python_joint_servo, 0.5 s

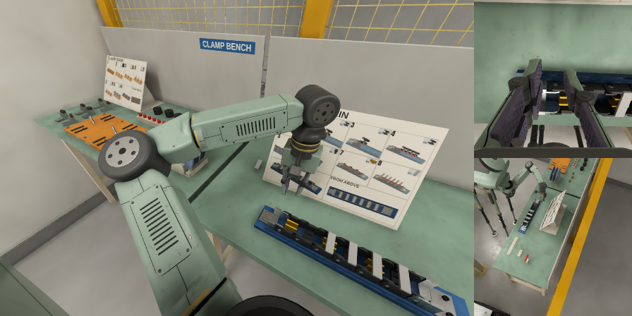R joints -69 105 69 121 65 99 126, 598 29 101, -1 -3 -100, -5 -100 3, 25. Torso joints 611. Base. Head 25 40. Camera 233 36 490, 69 32 -64, 42 -91 0
arm.servo_j([-1.209, 1.826, 1.203, 2.111, 1.135, 1.725, 2.202])
arm.gripper.move(0.025)
torso.move(0.611)
base.move(0.000, 0.000, 0.000)
head.move(0.437, 0.698)

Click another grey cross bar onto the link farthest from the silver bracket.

arm.servo_j([-1.282, 1.773, 1.295, 1.797, 1.278, 1.773, 2.570])
arm.gripper.move(0.029)
